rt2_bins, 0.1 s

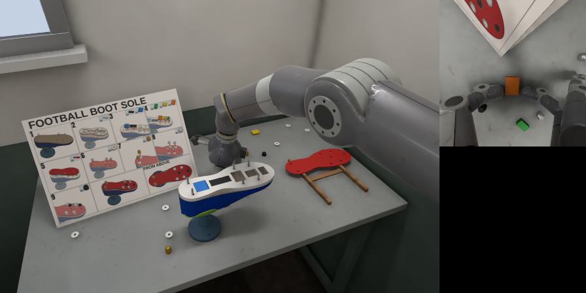R 737 382 7, 9 12 -99, 95 -30 5, 33, tips 0 -30 158, 30 119 162, 0 27 160, -30 125 157. Base. Camera 27 379 656, 81 0 -59, -1 -100 -2

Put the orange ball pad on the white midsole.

0 128 128 128 128 128 128 209 128 131 128 128 128 128 128 124 128 128 128 128 128 128 128
